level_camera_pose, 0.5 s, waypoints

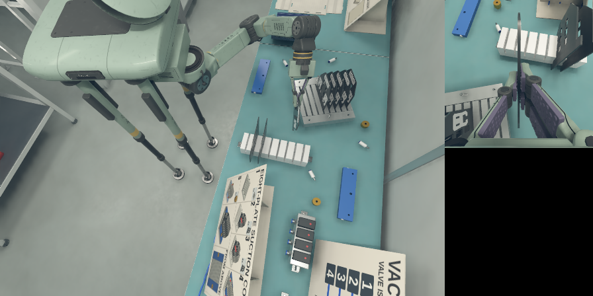R 180 771 501, -6 78 -62, -100 0 10, 2. Base. Camera 947, -12 91 39, 99 13 0
R545693375494578438400500510002 B500500500

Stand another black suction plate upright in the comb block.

R566704403506529404400499494000
